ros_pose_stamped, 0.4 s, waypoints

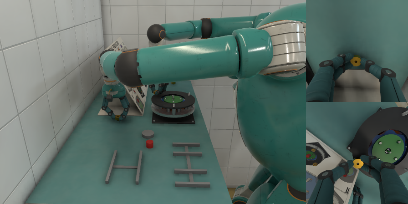R 477 -33 92, 0 0 -100, -94 34 0, 14, tips 0 -16 144, 12 15 145, -12 16 146. L 573 123 19, 0 -10 -100, 93 36 -4, 15, tips 0 16 144, 12 -16 146, -12 -17 146. Base. Camera 41 829 452, 43 -81 -39, -89 -46 0
right_pose: {position: {x: 0.4766, y: -0.0329, z: 0.0917}, orientation: {x: 0.574, y: -0.819, z: 0.000, w: 0.000}}
right_gripper: {position: 0.0145}
right_thumb: {thumb_x: 0.0000, thumb_y: -0.0159, thumb_z: 0.1442}
right_index: {index_x: 0.0115, index_y: 0.0155, index_z: 0.1453}
right_middle: {middle_x: -0.0115, middle_y: 0.0159, middle_z: 0.1457}
left_pose: {position: {x: 0.5729, y: 0.1229, z: 0.0189}, orientation: {x: 0.563, y: 0.825, z: -0.041, w: 0.026}}
left_gripper: {position: 0.0149}
left_thumb: {thumb_x: 0.0000, thumb_y: 0.0159, thumb_z: 0.1445}
left_index: {index_x: 0.0115, index_y: -0.0156, index_z: 0.1460}
left_middle: {middle_x: -0.0115, middle_y: -0.0166, middle_z: 0.1457}
base: {forward: 0.0000, left: 0.0000, turn_left: 0.000}

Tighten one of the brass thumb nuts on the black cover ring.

right_pose: {position: {x: 0.4759, y: -0.0336, z: 0.0920}, orientation: {x: 0.131, y: -0.991, z: 0.000, w: 0.000}}
right_gripper: {position: 0.0000}
right_thumb: {thumb_x: 0.0000, thumb_y: -0.0045, thumb_z: 0.1395}
right_index: {index_x: 0.0115, index_y: 0.0071, index_z: 0.1427}
right_middle: {middle_x: -0.0115, middle_y: 0.0054, middle_z: 0.1428}
left_pose: {position: {x: 0.5728, y: 0.1229, z: 0.0188}, orientation: {x: 0.563, y: 0.825, z: -0.041, w: 0.026}}
left_gripper: {position: 0.0000}
left_thumb: {thumb_x: 0.0000, thumb_y: -0.0020, thumb_z: 0.1365}
left_index: {index_x: 0.0115, index_y: -0.0026, index_z: 0.1411}
left_middle: {middle_x: -0.0115, middle_y: -0.0016, middle_z: 0.1397}
base: {forward: 0.0000, left: -0.0001, turn_left: 0.000}
